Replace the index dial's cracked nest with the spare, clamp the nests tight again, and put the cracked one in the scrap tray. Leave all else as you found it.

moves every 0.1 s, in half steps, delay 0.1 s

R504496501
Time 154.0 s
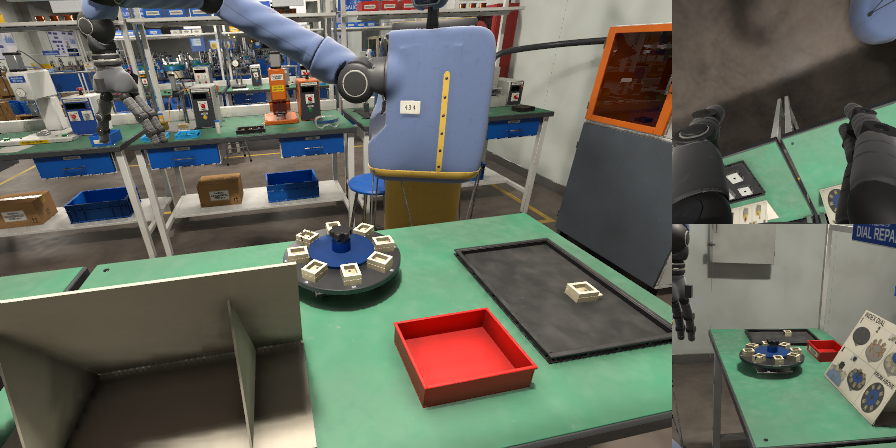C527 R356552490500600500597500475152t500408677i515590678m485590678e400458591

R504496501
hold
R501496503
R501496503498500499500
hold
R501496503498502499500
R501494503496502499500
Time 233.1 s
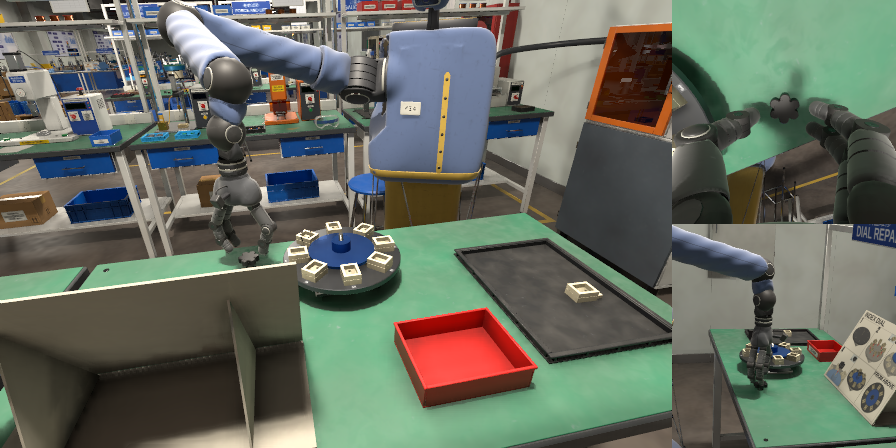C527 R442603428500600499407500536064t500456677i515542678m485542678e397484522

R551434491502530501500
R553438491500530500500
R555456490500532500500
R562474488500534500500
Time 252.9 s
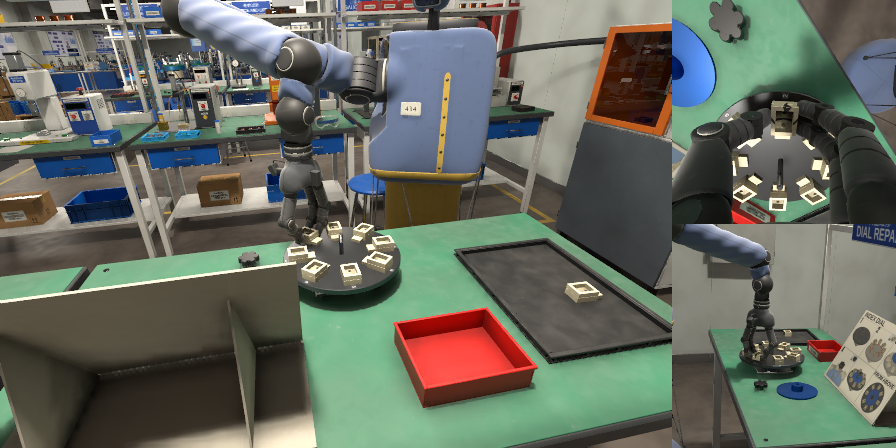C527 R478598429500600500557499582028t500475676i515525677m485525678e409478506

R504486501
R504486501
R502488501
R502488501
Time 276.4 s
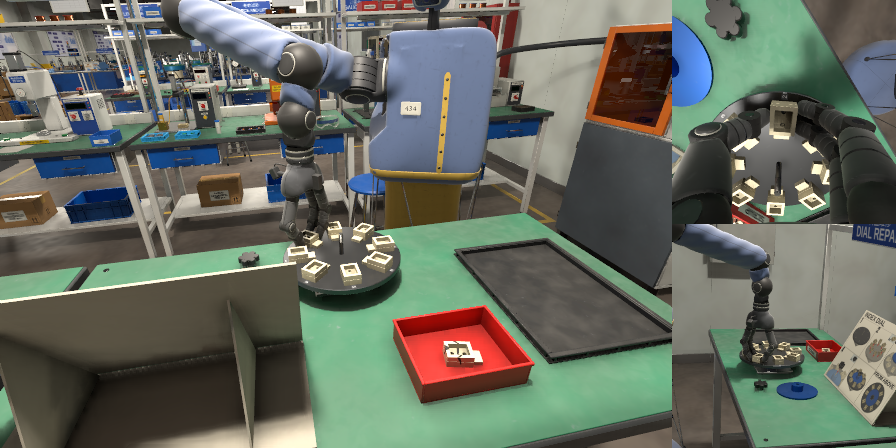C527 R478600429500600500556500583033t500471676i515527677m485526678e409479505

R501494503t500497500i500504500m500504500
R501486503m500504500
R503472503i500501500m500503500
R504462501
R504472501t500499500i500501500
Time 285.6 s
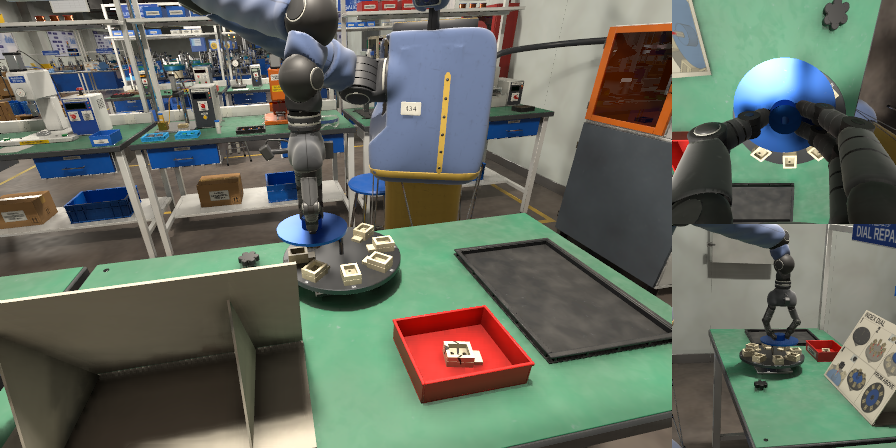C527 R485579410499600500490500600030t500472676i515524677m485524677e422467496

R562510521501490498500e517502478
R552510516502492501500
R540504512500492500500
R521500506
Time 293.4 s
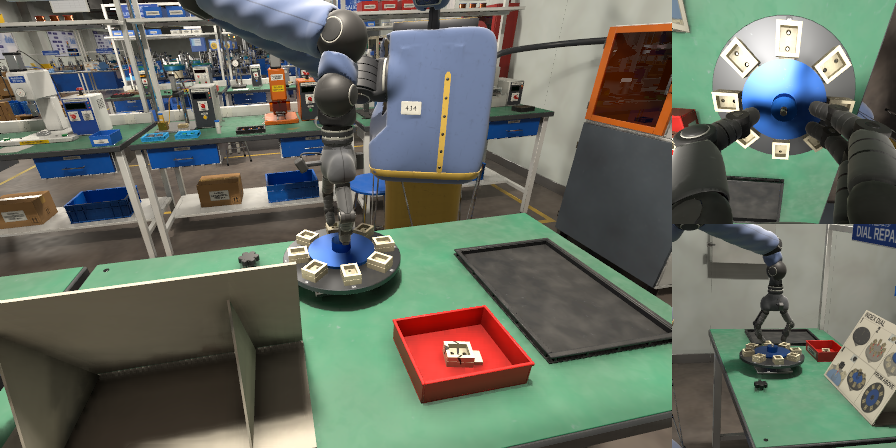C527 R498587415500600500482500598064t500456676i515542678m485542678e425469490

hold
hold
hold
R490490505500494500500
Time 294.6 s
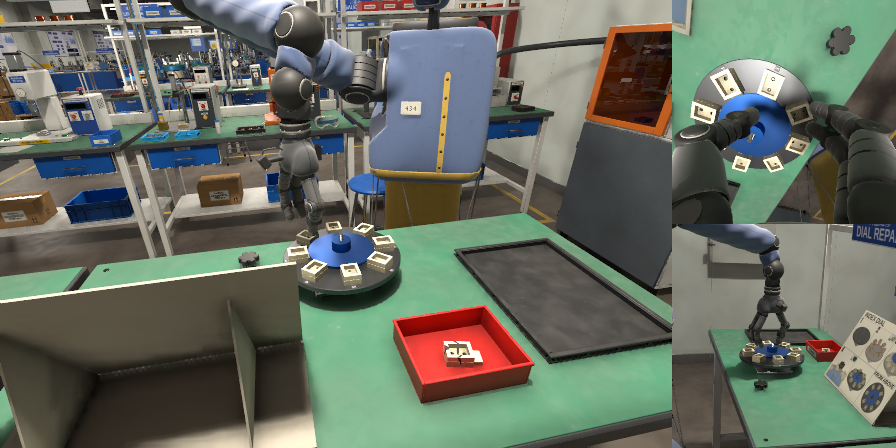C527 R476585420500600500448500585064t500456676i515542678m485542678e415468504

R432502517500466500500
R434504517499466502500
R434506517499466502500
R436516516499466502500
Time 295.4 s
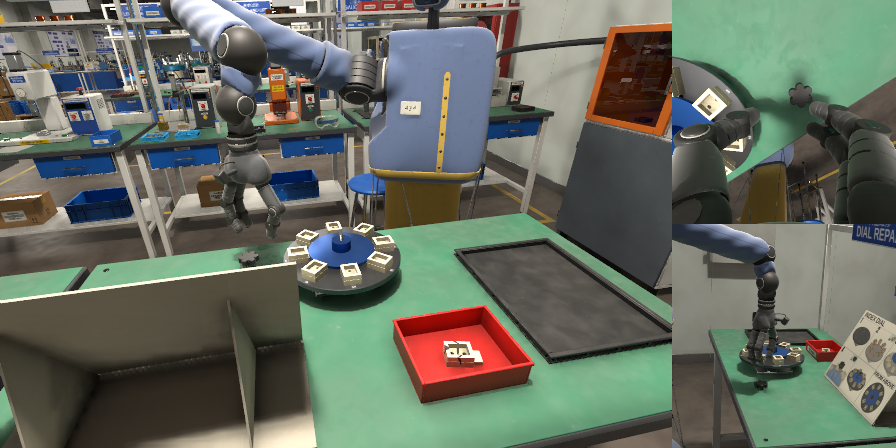C527 R449593427500600500413500550064t500456676i515542678m485542678e404473520

R466556508500478500500e478544504
R480548504499484502500e479552500
R491536503499490502500
R499518504
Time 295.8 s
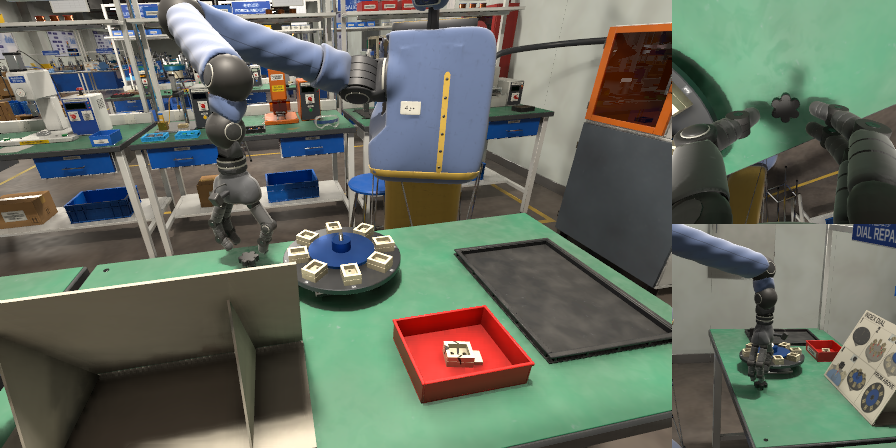C527 R442604428500600500407500536064t500456676i515542678m485542678e399481521

R502502501
hold
hold
hold
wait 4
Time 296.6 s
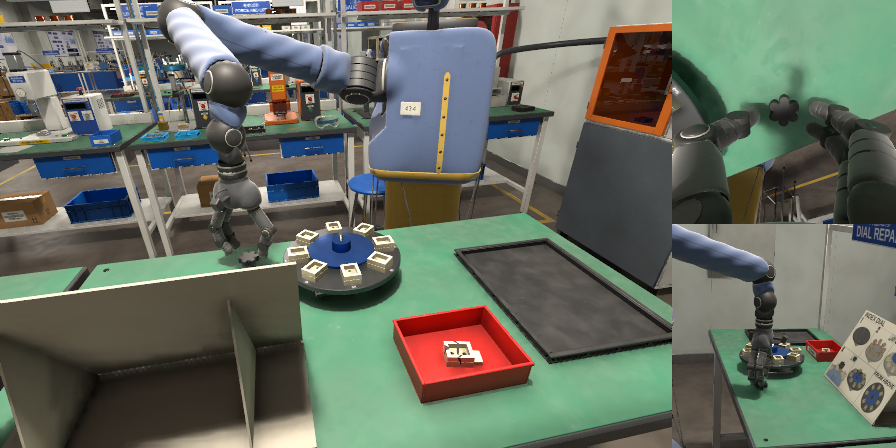C527 R442606428500600500407500536064t500456676i515542678m485542678e399483521

R504502501
R504506501
R504512501
R503516503
R503520503
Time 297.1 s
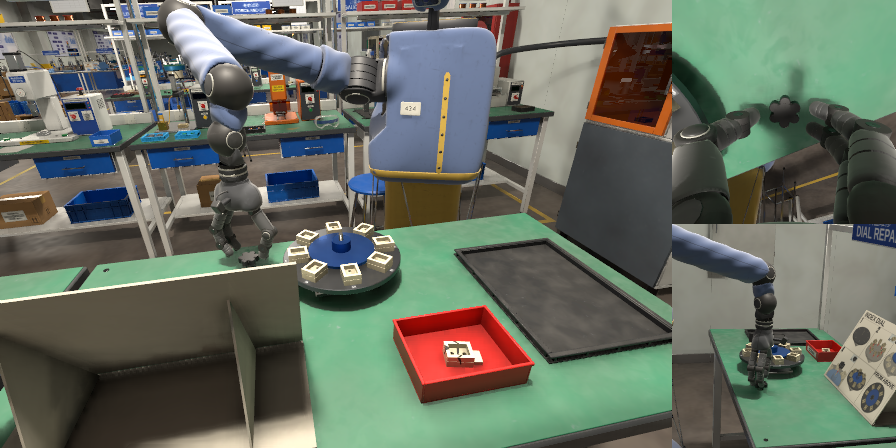C527 R442608428500600500407500536064t500456676i515542678m485542678e399484520

R501518503
R501512503
R503508503
hold
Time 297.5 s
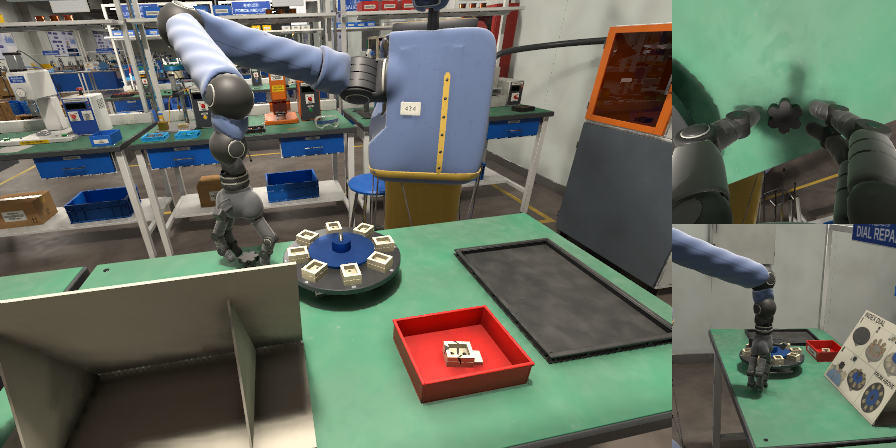C527 R442612428500600500407500536064t500456676i515542678m485542678e398486519

hold
hold
R503498499t500505500i500495500m500495500
R501498498
Rt500505500
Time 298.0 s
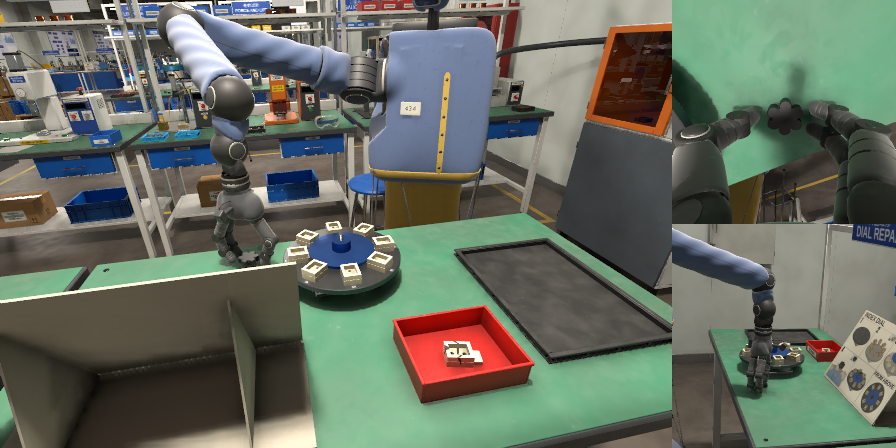C527 R442613428500600500407500536062t500457676i515542678m485541678e398487519

Rt500505500i500496500m500496500
Rt500505500i500496500m500496500
Rt500505500i500496500m500496500
Rt500505500i500496500m500496500
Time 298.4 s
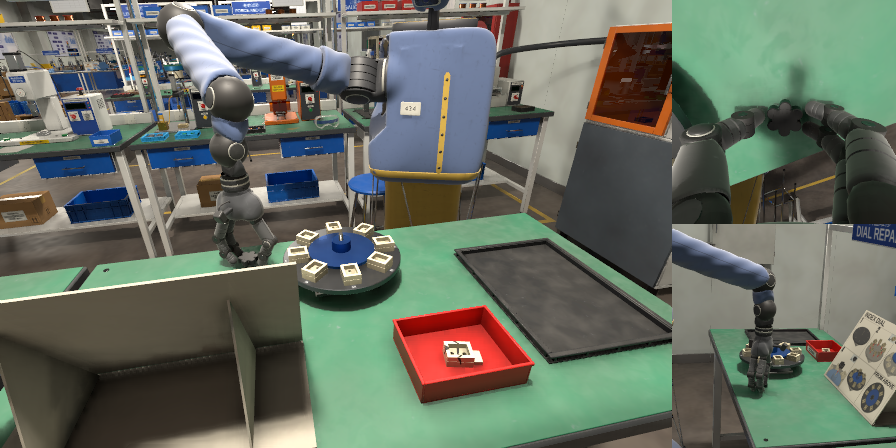C527 R442613428500600500407500536050t500464676i515536678m485536678e398487519

Rt500505500i500496500m500496500
Rt500504500i500496500m500496500
Rt500505500i500496500m500496500
Rt500501500i500501500m500501500
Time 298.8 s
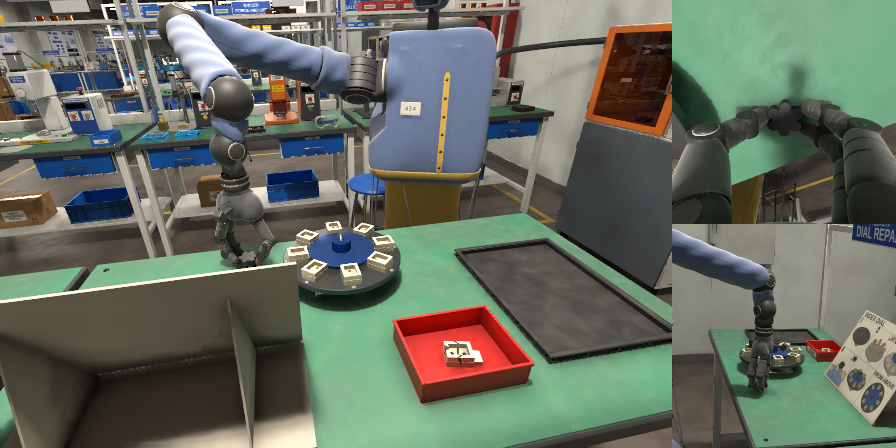C527 R442613428500600500407500536040t500469677i515531678m485532678e398487519

Rt500510497i500494498m500493498
Rt500519493i500486496m500485496
Rt500527490i500479494m500478494
R502494501t500525490m500479494
R504480501500498500500t500525490i500479494m500479494
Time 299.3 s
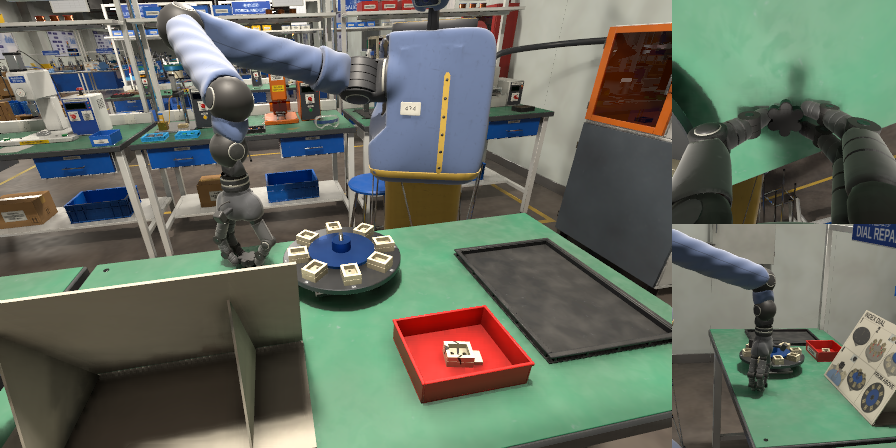C527 R442613428500600500407500536036t500472676i515531677m485530678e398487519

R503464503500496500500
R504444501500494500500
R506432500500492500500
R522428496500486500500e513464500
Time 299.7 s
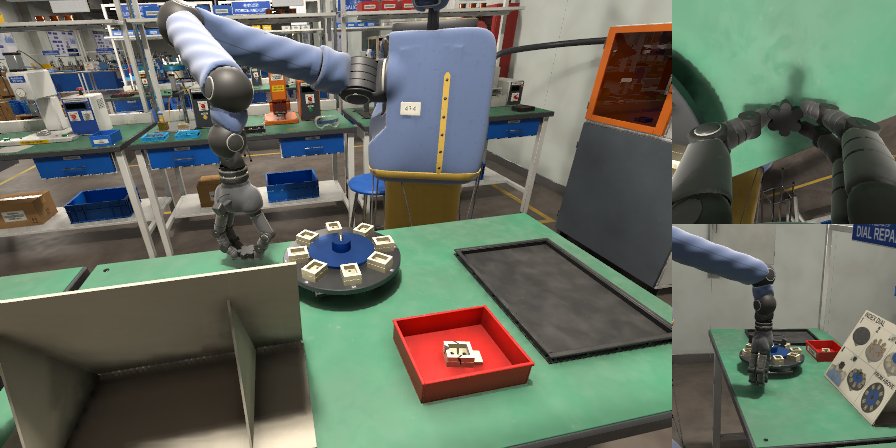C527 R442607428500600500406500533036t500472676i515530677m485530678e398484521

R537434497499480502500
R549438492501474503500
R553444491502472501500
R554444487501472498500
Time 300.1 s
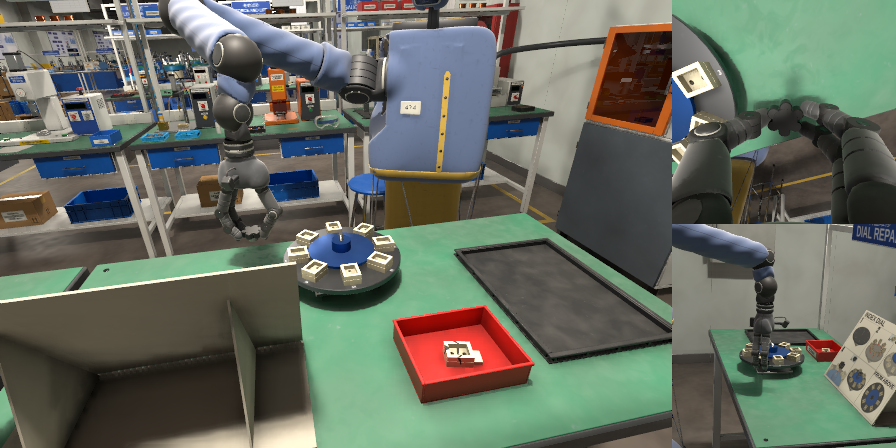C527 R449593427499600499402500520036t500472676i515530677m485530678e402476520

R555450490500472500500
R562464488500468500500e532470470
R569480486500466500500
R572490484502464501500
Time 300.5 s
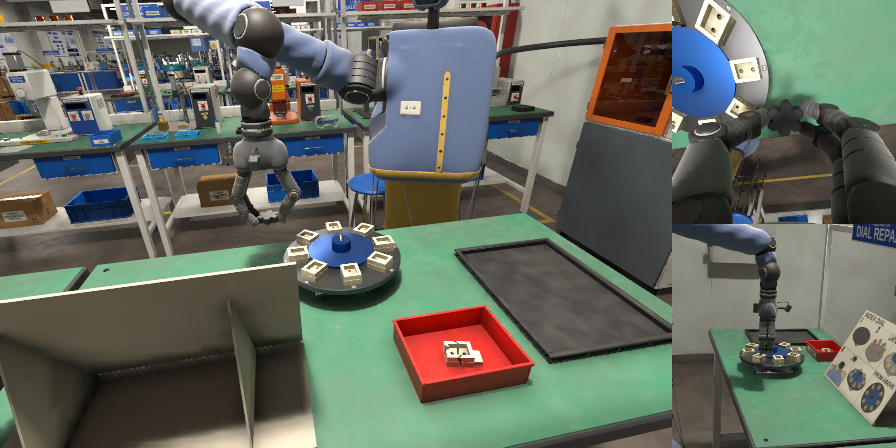C527 R460584424500600499400500498036t500472676i515530677m485530678e408469515

R574490485501464498500
R574488483501464498500
R574486485500464500500e538482459
R572488484500464500500
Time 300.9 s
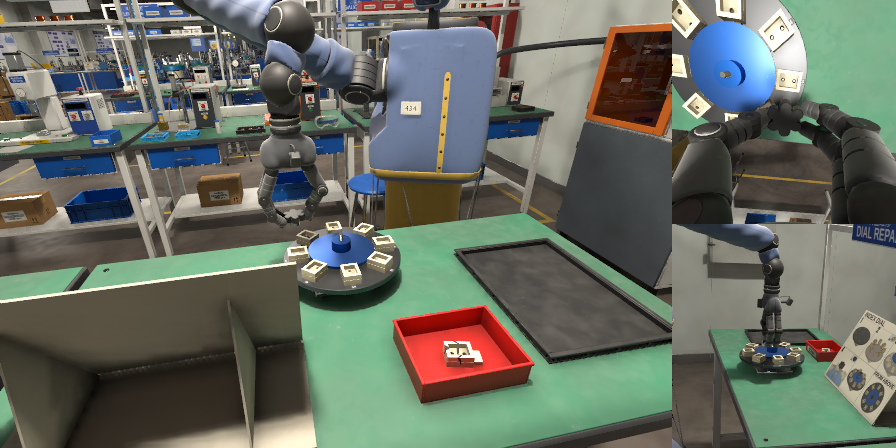C527 R475582421500600500404500472036t500472676i515530677m485530678e415465506

R572492484500464500500
R571498486501466498500
R569506488499468497500e535494463
R555512490498474499500
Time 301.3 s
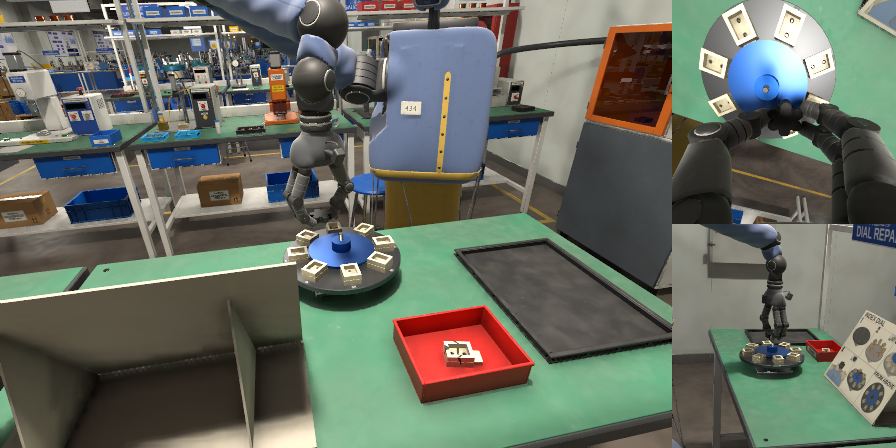C527 R490581417499600500414500448036t500472676i515530677m485530678e424462497

R540516492500482500500
R522510496
hold
R501496503498500499500
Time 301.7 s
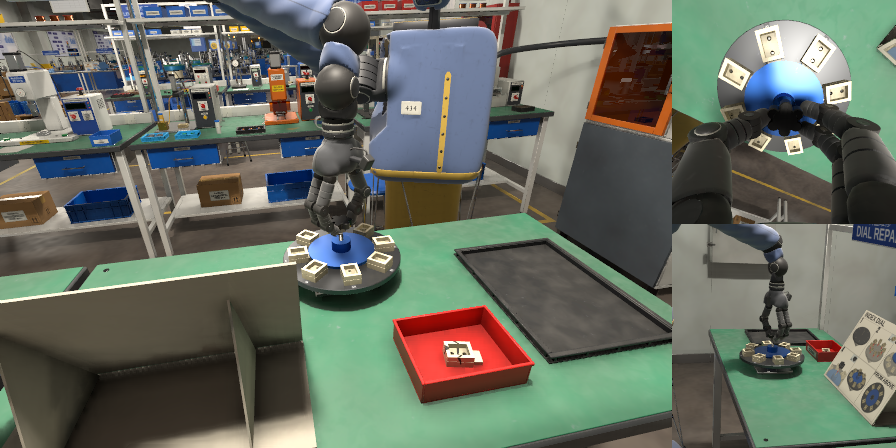C527 R498584415500600501422500437036t500472676i515530677m485530678e430461491

hold
hold
hold
R501500503
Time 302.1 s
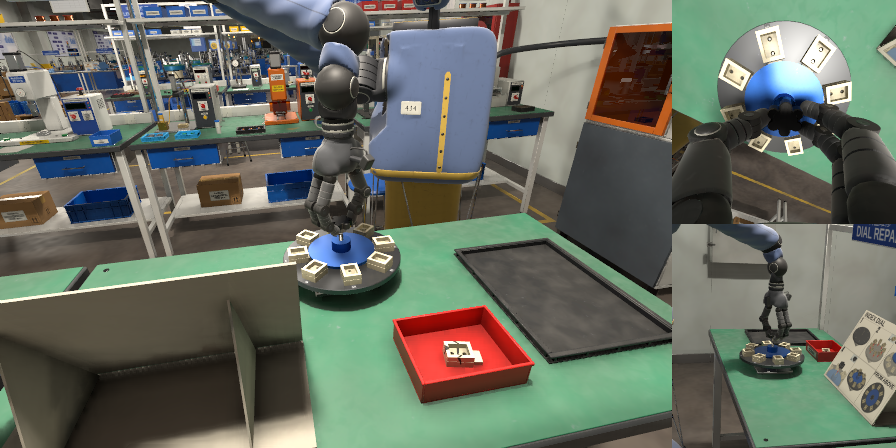C527 R498584415500600500422500437036t500472676i515530677m485530678e429461491

R501502504
hold
R501500503
hold
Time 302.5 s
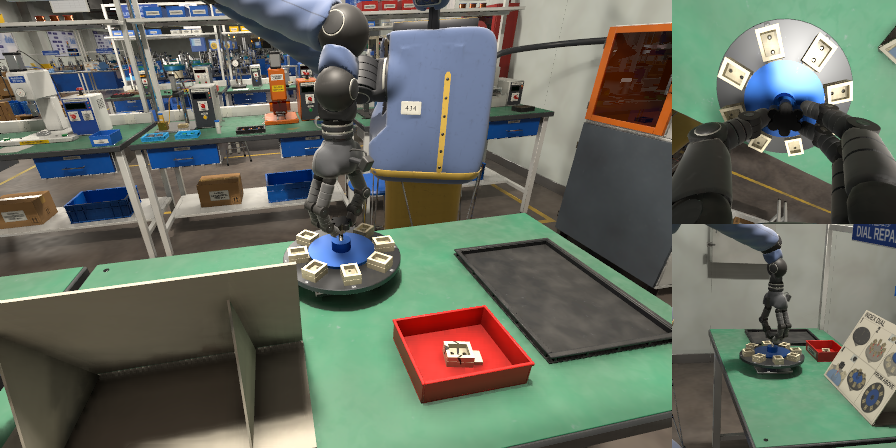C527 R498585415500600500422500437036t500472676i515530677m485530678e429462491

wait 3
R504498501
R502500501
R502500501
R502500501
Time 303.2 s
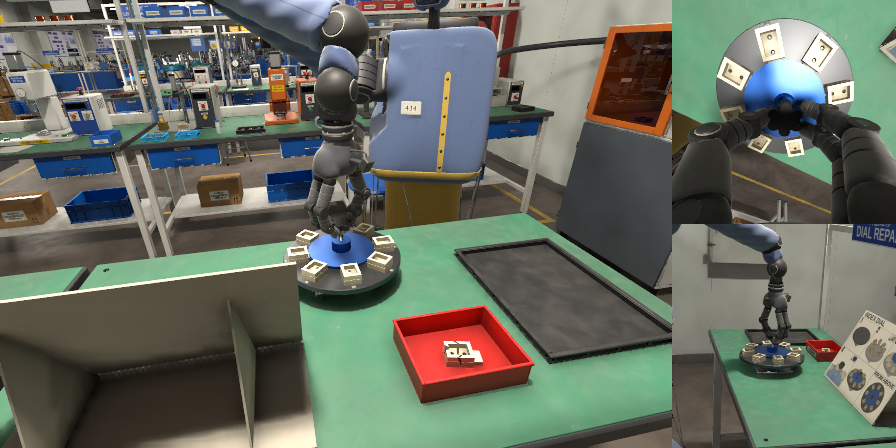C527 R498586415500600500422500437036t500472676i515530677m485530678e429462491

R502500501
R501500503
R501500503
R503500503
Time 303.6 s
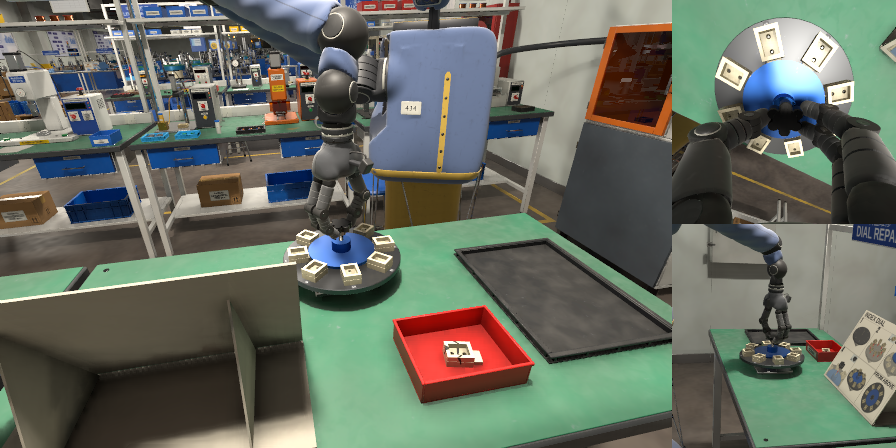C527 R498586415500600500422500437036t500472676i515530677m485530678e429462491

R504500501
R504500501
R502500501
R501502503
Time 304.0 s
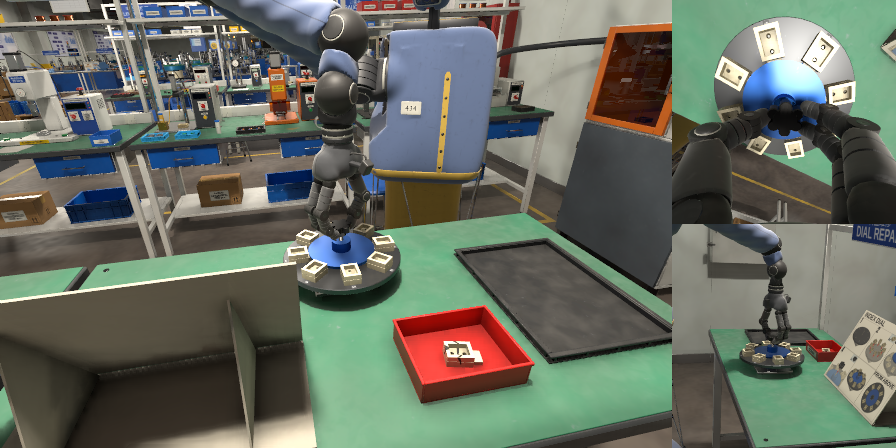C527 R498587415500600500422500437036t500472676i515530677m485530678e429463491

hold
R504500501
R504500501
R503502503
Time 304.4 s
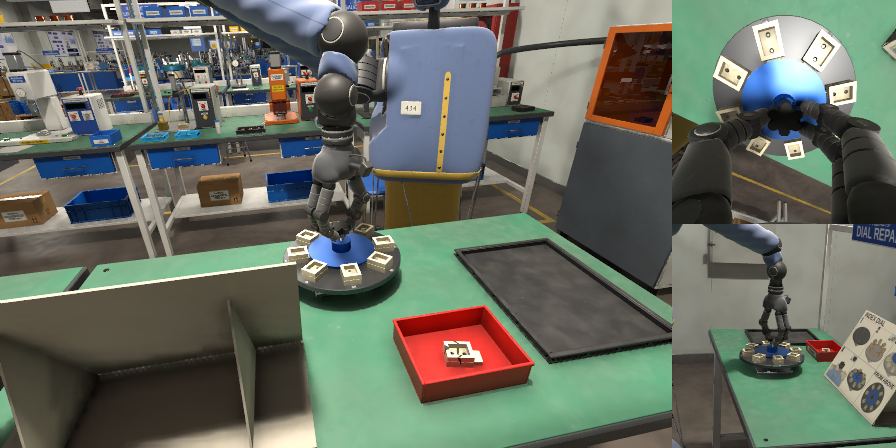C527 R498588415500600500422500437036t500472676i515530677m485530678e429463491

hold
R502500501
R502500501
hold
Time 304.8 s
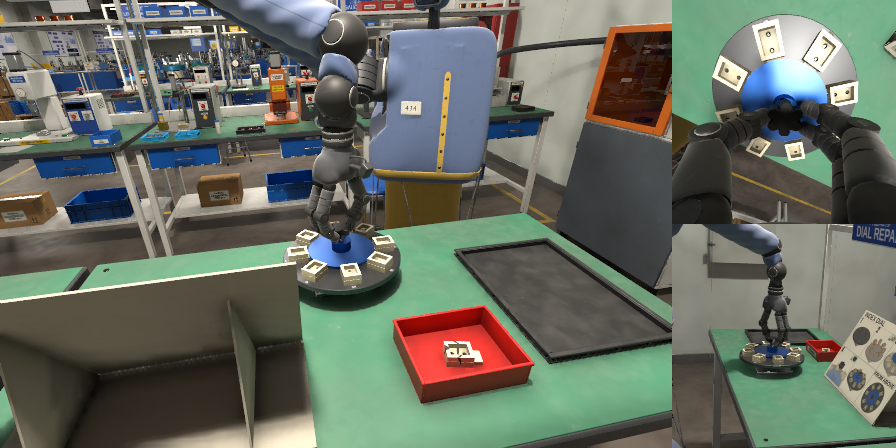C527 R498588415500600500422500437036t500472676i515530677m485530678e428463490

R504500501
R502502501
R502496501
hold
hold
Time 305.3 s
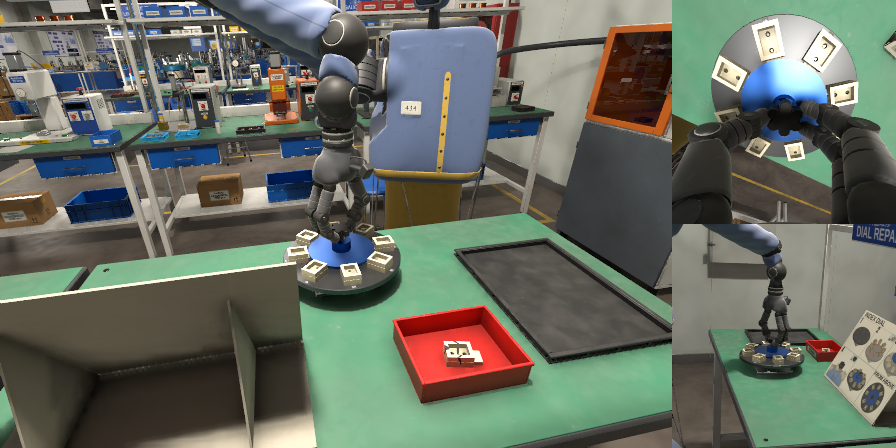C527 R498589415500600500422499437036t500472676i515530677m485530678e429464490

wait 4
R504498501
R504500501
R502500501500520500500
R502500501501548498500
R502500501501564498500
R502500501500568500500
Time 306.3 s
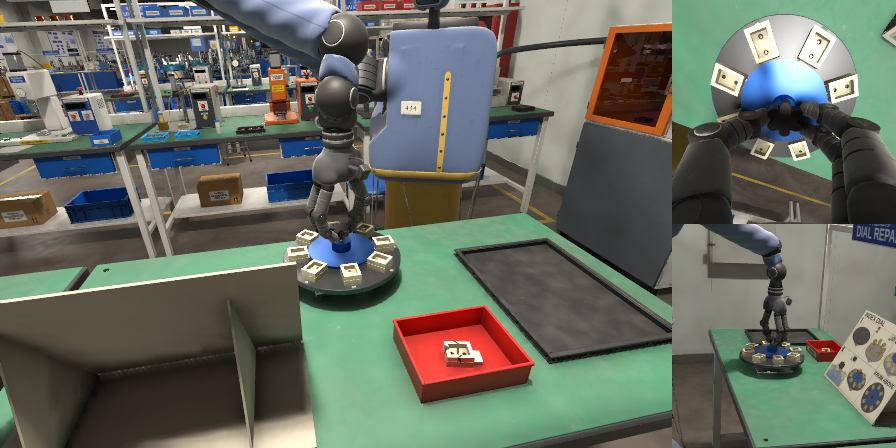C527 R498589415500600500413500450036t500472676i515530677m485530678e428465490

R502500501500568500500
R502500501500568500500
R502498501500568500500
R502498501500568500500
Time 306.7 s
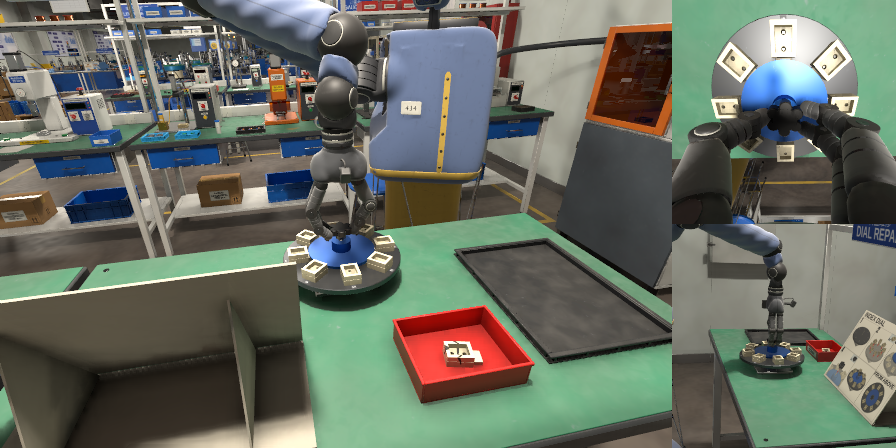C527 R498589415500600500400500496036t500472676i515530677m485530678e426469489

R502500501500568500500
R502500501500568500500
R502498501500566500500
R502498501500566500500
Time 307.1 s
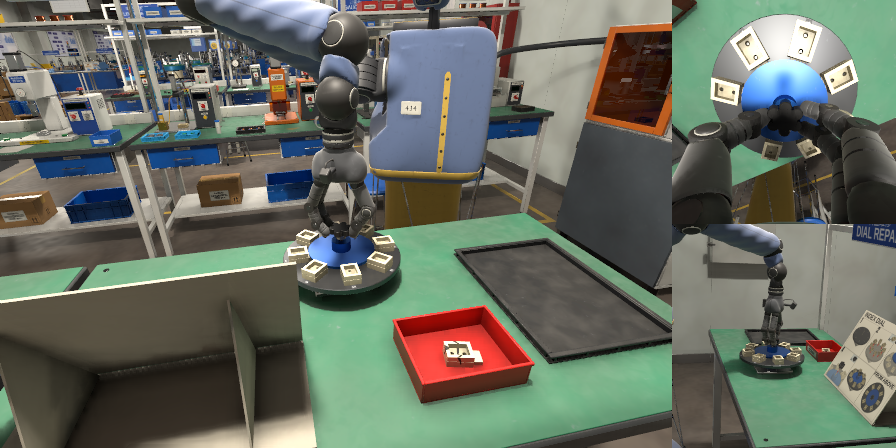C527 R498589415499600500410500544036t500472676i515530677m485530678e424473488

R502500501500566500500
R502500501500566500500
R501498503498566499500
R501498503498568499500
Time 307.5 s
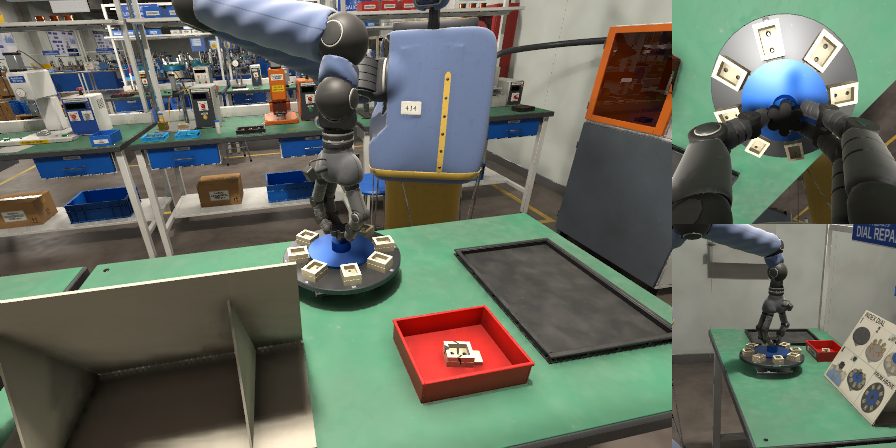C527 R498589415500600501441499581036t500472676i515530677m485530678e423476488

R501500503500566500500
R501500503500566500500
R501498503500566500500
R501498503500566500500
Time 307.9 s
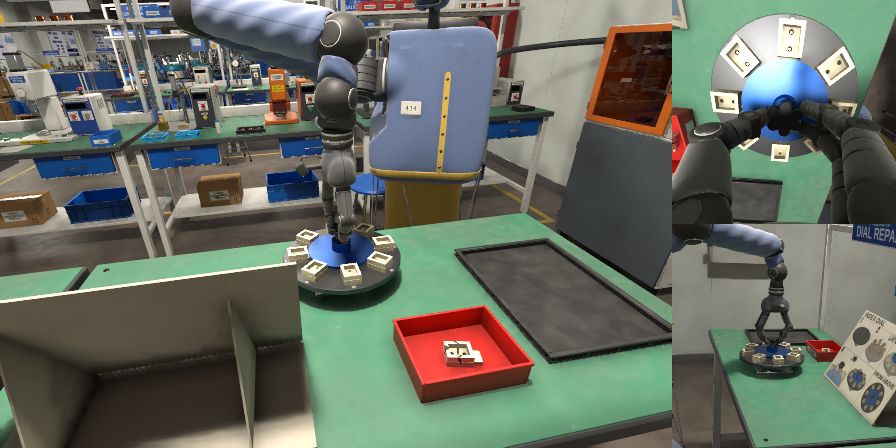C527 R498589415500600500486500599036t500472676i515530677m485530678e421480487

R501500503500568500500
R501498503499568502500
R501498503499566502500
R501500503500566500500
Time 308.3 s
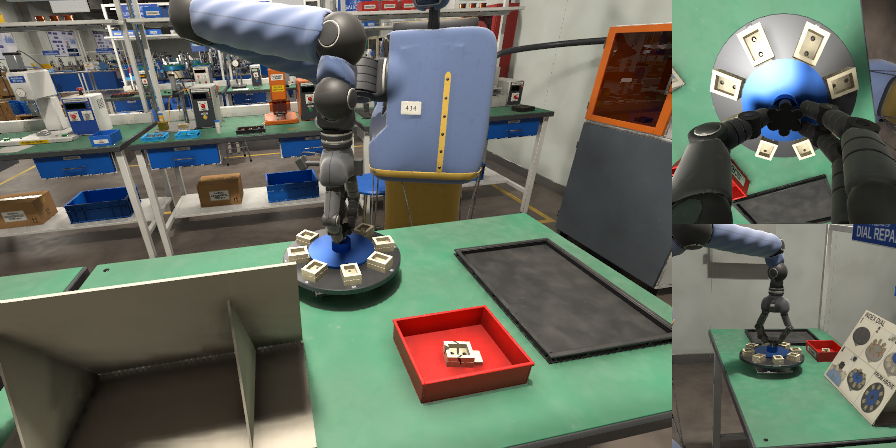C527 R498589415500600501535499594036t500472676i515530677m485530678e420483487

R501500503500566500500
R501498503500566500500
R501498503499568502500t500525491m500479493
R503500503499566502500
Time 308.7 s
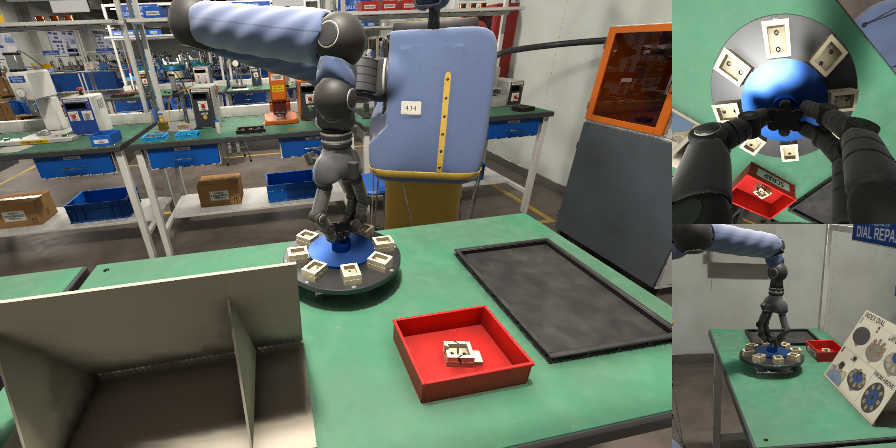C527 R498589415501600501574499567036t500472676i515530677m485530678e419486487

R503498503500566500500
R501498503500566500500
R501500503500568500500
R503500503500568500500
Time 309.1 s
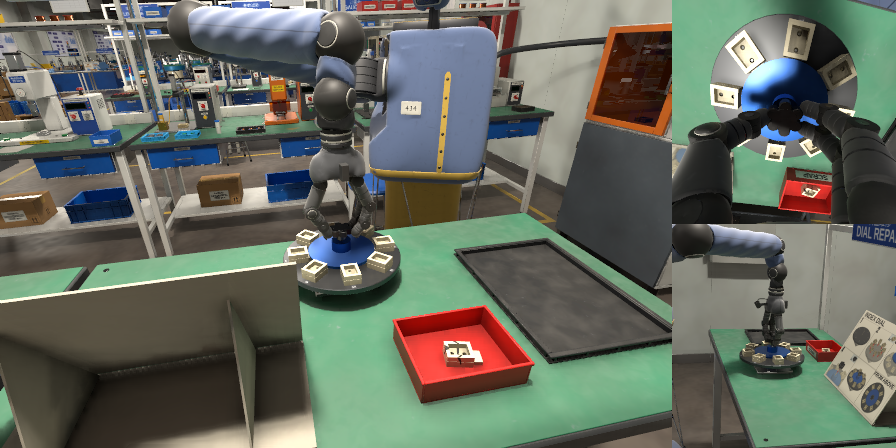C527 R498589415501600500597499524036t500472676i515530677m485530677e418489486

R503498503500566500500
R503498503500566500500
R503500503500566500500
R503498503500566500500
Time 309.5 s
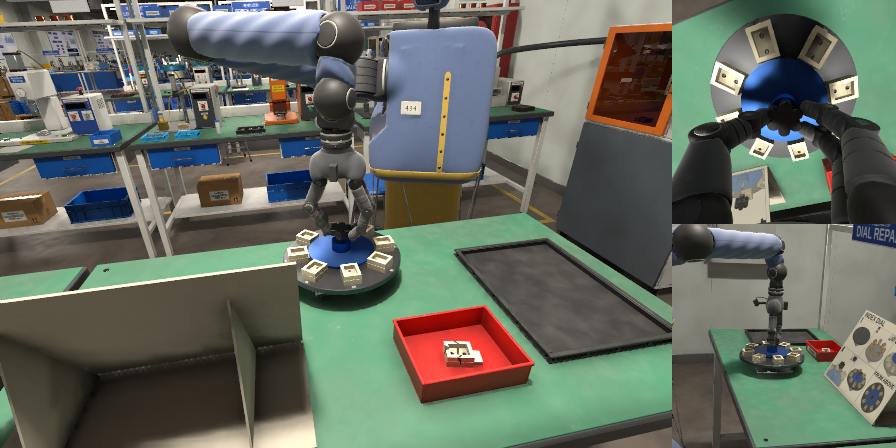C527 R498589415501600500597499476036t500472676i515530677m485530677e417492486

R503498503502566501500
R503498503502568501500
R503498503500568500500
R503500503500566500500
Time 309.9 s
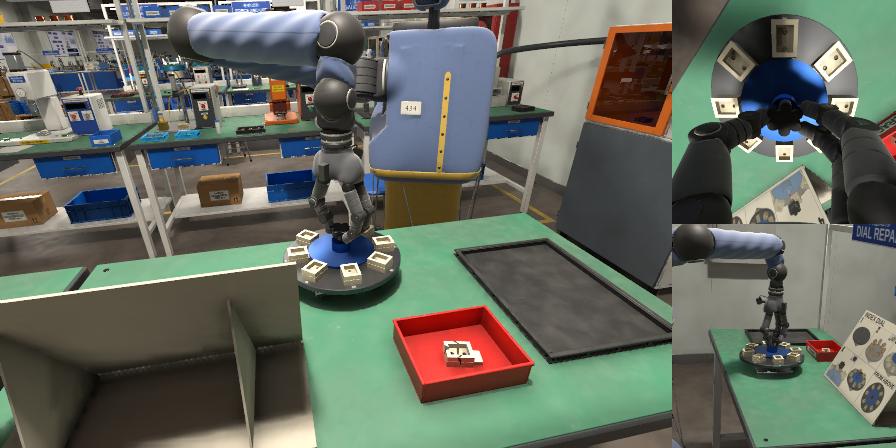C527 R498589415500600500574500433036t500472676i515530677m485530677e417492485

R503498503500566500500
R503498503500566500500
R503498503500564500500
R503498503500542500500
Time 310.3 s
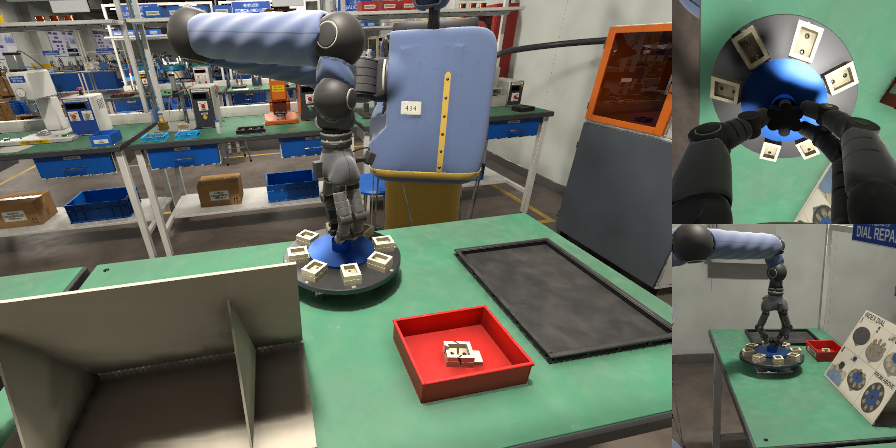C527 R498589415501600500534500406036t500472676i515530677m485530677e417493486

hold
hold
hold
Rt500514496i500488497m500488497e504486501
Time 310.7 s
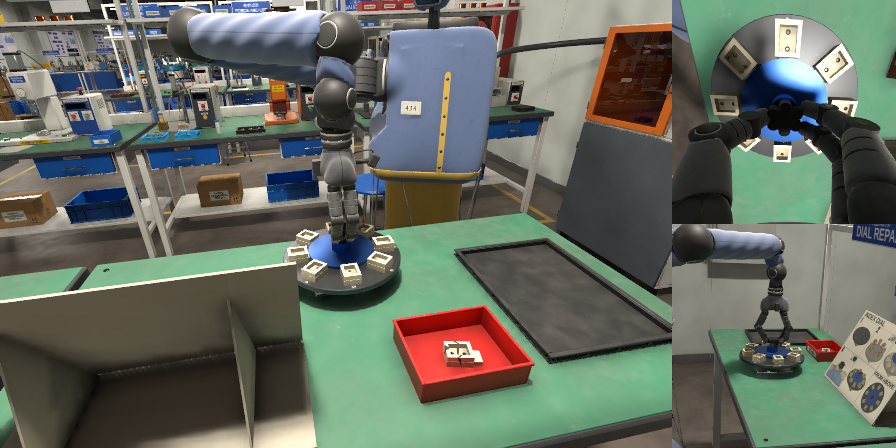C527 R498589415501600500516500401036t500472676i515530677m485530677e417493486

Rt500501500i500499500m500499500
Rt500499500i500501500m500501500
R503500503500500500500t500498500i500502500m500502500
R504500501t500497500i500503500m500503500
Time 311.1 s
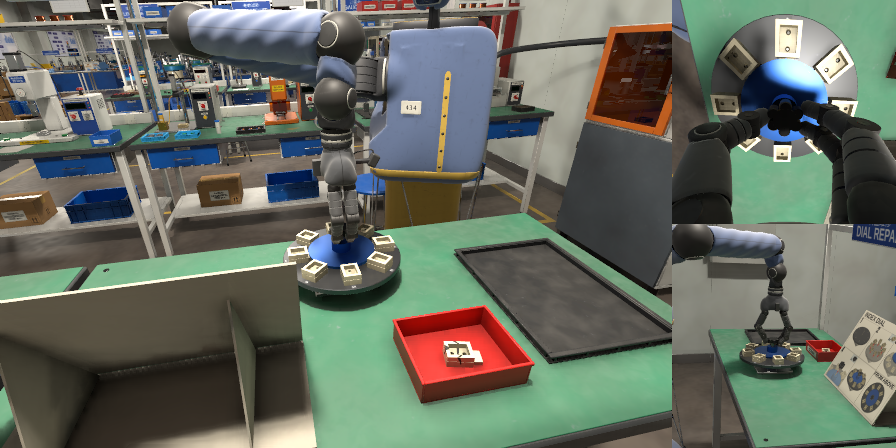C527 R498589415500600500516500401039t500470676i515531678m485531678e418490486

Rt500491500i500507500m500507500
Rt500487500i500511500m500511500
Rt500490500i500507500m500507500
Rt500495500
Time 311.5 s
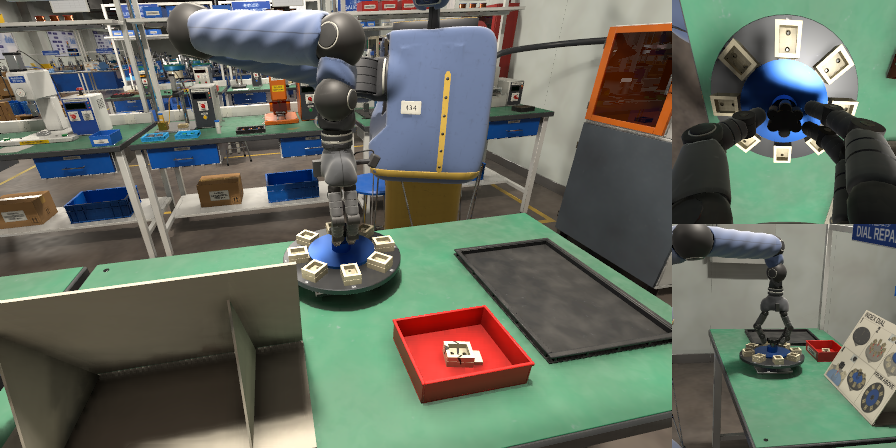C527 R498589415501600500516500401054t500462677i515538678m485538678e418491486

hold
hold
hold
R502496501500484500500e505482504
R501496503499450502500e510460507
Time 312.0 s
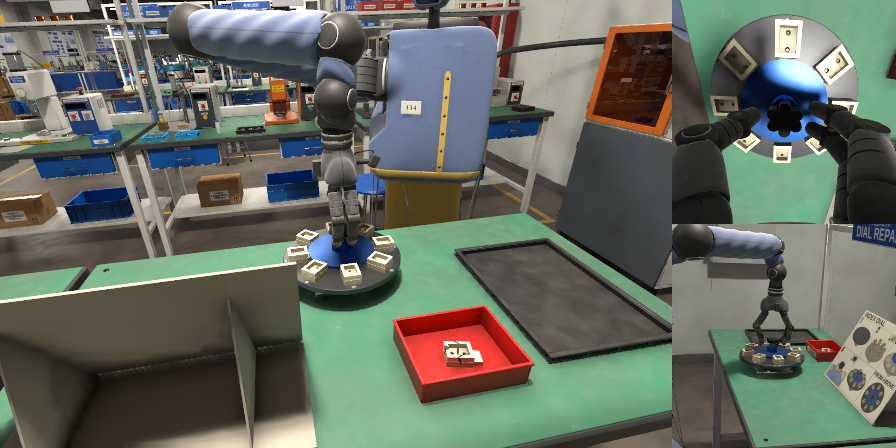C527 R498589415501600500517500401062t500457676i515541678m485541678e418491486

R503496503499422502500
R504496501500408500500e505482504
R502498501500404500500
R502496501500400500500e503486505
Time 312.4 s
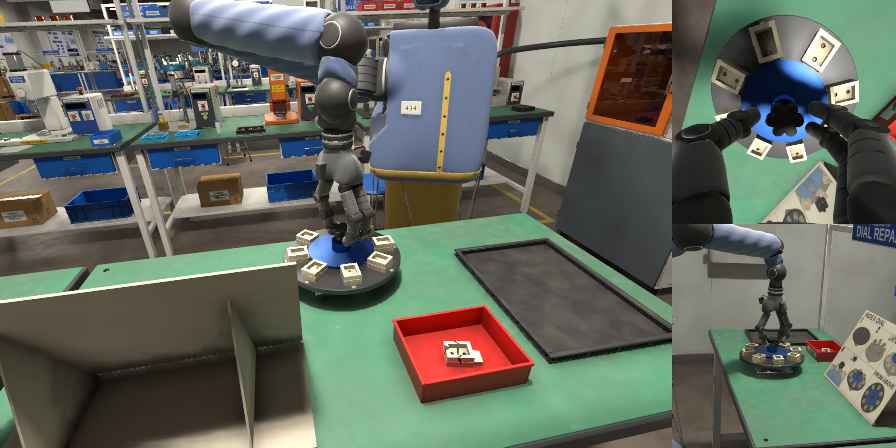C527 R498589415500600500567500426062t500457676i515541678m485541678e420484487

R504496501500400500500
R504496501500400500500e503486503
R501498503500400500500
R501498503500400500500
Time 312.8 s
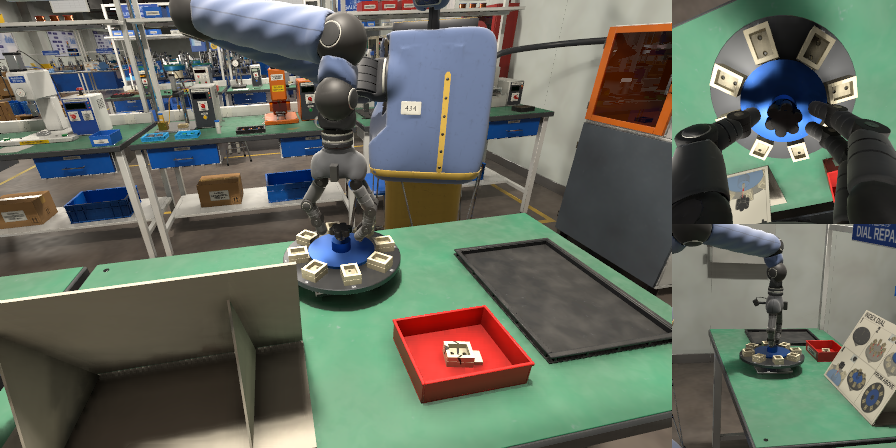C527 R498589415500600500599500490062t500457676i515541678m485541678e421481488

R502496501500400500500e505486504
R502496501500400500500
R502496501500400500500
R502498501498400499500e506486502
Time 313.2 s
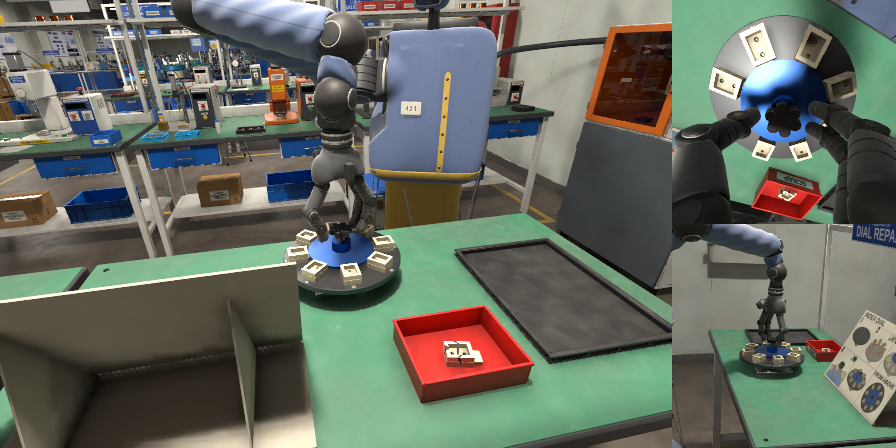C527 R498589415500600501581499559062t500457676i515541678m485541678e422477488

R502496501498400499500
R504496501499400502500
R504498501499400502500e508484500
R502498501500400500500
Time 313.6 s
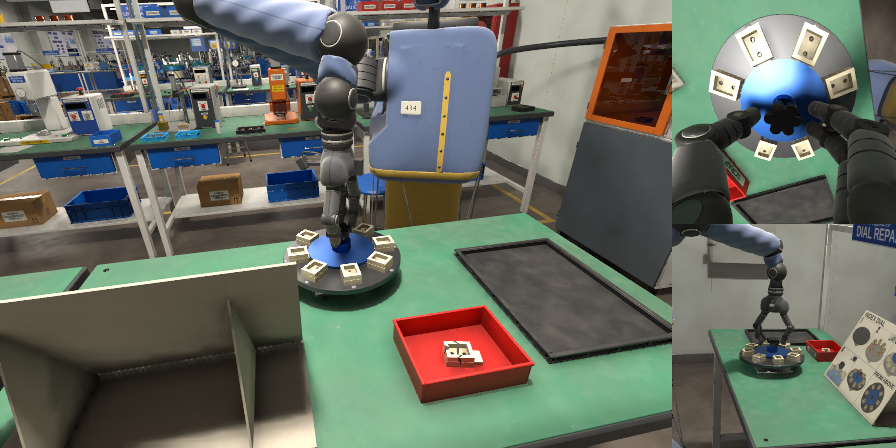C527 R498589415500600500520500598062t500457676i515541678m485541678e423474489

R501494503500400500500e506482506
R501496503500400500500
R504496501500402500500e507484504
R502496501500406500500
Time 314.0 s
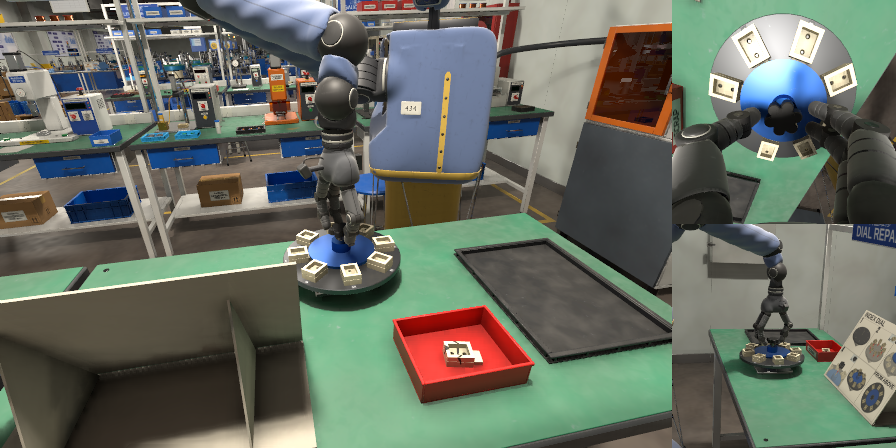C527 R498589415500600500450499586062t500457676i515541678m485541678e426469489

R502496501500406500500
R502496501500406500500e497500501
R502496501500402500500
R502498501500400500500
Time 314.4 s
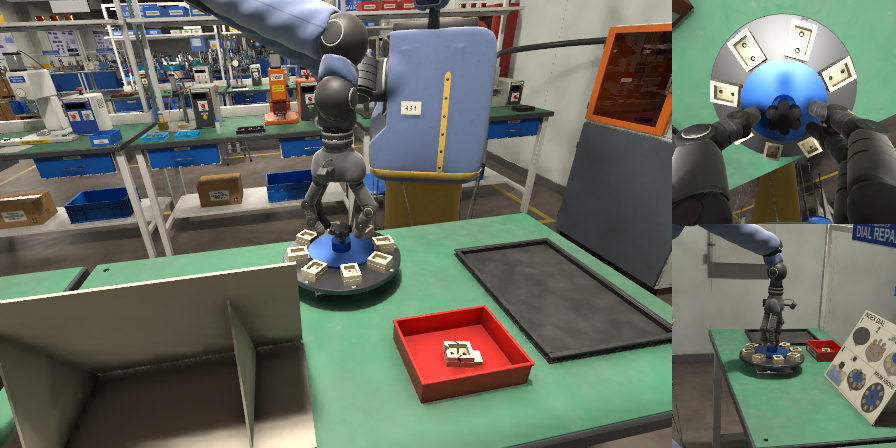C527 R498589415500600500406500535062t500457676i515541678m485541678e427466490

R504498501500400500500e510484503
R504496501500402500500
R501496503500400500500e509480505
R501496503500414500500
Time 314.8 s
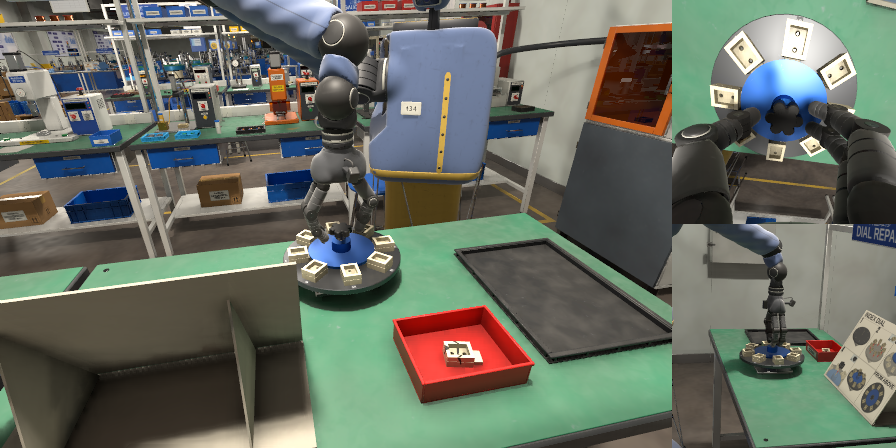C527 R498589415500600500407500463062t500457676i515541678m485541678e429463490

R502496501500454500500
R504498501500486500500
hold
hold
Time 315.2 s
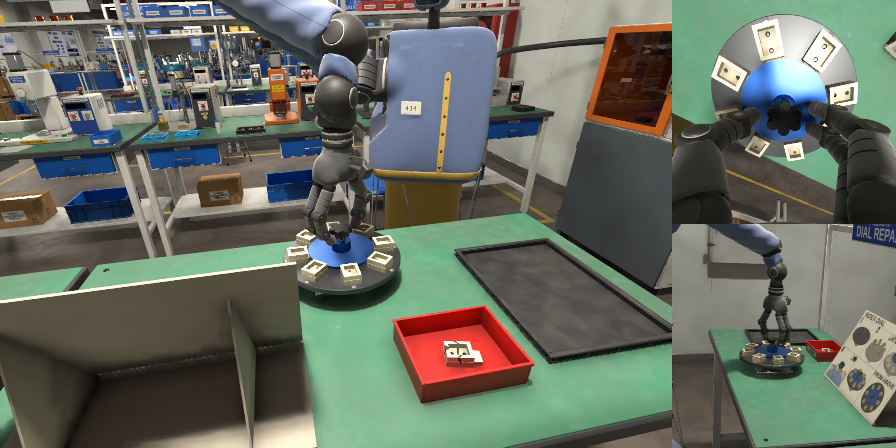C527 R498589415500600500423500437062t500457676i515541678m485541678e431460491

Rt500505500i500495500m500495500
R502498501
Rt500505500
Rt500505500i500495500m500495500
Rt500505500m500495500
